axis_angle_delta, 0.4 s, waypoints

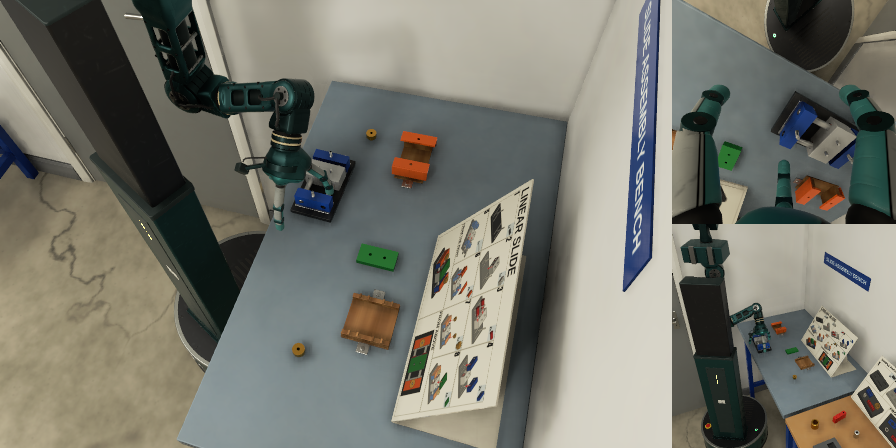R 89 -242 94, 0 0 -100, 91 42 0, 139, tips 0 -78 155, 68 39 154, -67 39 154. Base. Camera -325 -876 1128, 34 42 -84, 70 -71 -6

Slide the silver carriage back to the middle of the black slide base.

position: 1.2 0.3 0.0; rotation: 0.00 0.00 1.00 5.2; gripper: 14.3; thumb: 0.0 0.1 -0.3; index: 0.0 0.0 -0.2; middle: 0.0 0.0 -0.2
base: 0.0 0.0 0.0
